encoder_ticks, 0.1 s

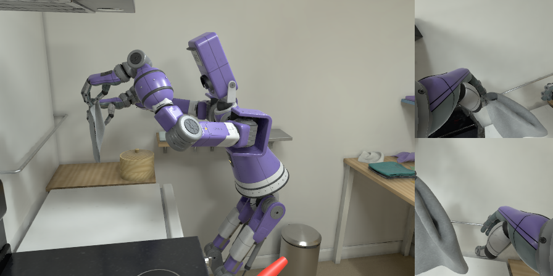R joints 116 36 -70 108 41 -74 93, 614 -30 370, 44 43 -79, 90 -25 36, 35, tips 15 22 124, 21 72 125, 4 72 125, -12 72 122. L joints 121 33 -47 88 56 -91 46, 612 140 489, 34 -21 -92, -94 -3 -34, 0, tips 15 -46 122, 21 -57 125, 5 -56 124, -12 -52 122. Torso joints 447. Base. Camera 534 1388 724, -25 -92 -29, -97 26 2
3365,2455,1249,3273,2518,1211,3103,35,15,22,124,21,72,125,4,72,125,-12,72,122,3429,2426,1517,3051,2687,1011,2571,0,15,-46,122,21,-57,125,5,-56,124,-12,-52,122,447,0,0,2048

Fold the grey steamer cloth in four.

3365,2454,1249,3272,2518,1211,3103,35,15,22,124,21,72,125,4,72,125,-13,72,122,3429,2426,1517,3051,2687,1011,2570,0,18,-60,115,20,-44,120,5,-52,122,-12,-53,122,447,0,0,2048
